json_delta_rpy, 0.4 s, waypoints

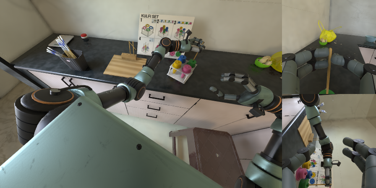R 479 -103 251, 0 100 0, 0 0 100, 52, tips 0 -35 146, 12 34 147, -12 34 147. L 777 12 230, 58 -82 0, -82 -58 1, 1, tips 0 11 129, 12 -7 130, -12 -7 130. Base. Head 32 57. Camera 114 36 544, 46 29 -84, 53 -85 0

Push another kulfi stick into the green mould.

{"right": {"position": {"x": -0.1, "y": -0.1, "z": 0.0}, "thumb": {"thumb_x": 0.0, "thumb_y": -0.2, "thumb_z": 0.0}, "index": {"index_x": 0.0, "index_y": 0.3, "index_z": 0.0}, "middle": {"middle_x": 0.0, "middle_y": 0.3, "middle_z": 0.0}}, "left": {"position": {"x": 0.2, "y": -0.4, "z": -10.0}, "grip": 0.00, "thumb": {"thumb_x": 0.0, "thumb_y": -2.4, "thumb_z": -1.2}, "index": {"index_x": 0.0, "index_y": 2.4, "index_z": -0.6}, "middle": {"middle_x": 0.0, "middle_y": 2.3, "middle_z": -0.5}}, "base": {"forward": 0.2, "left": 0.1, "turn_left": 0.0}}
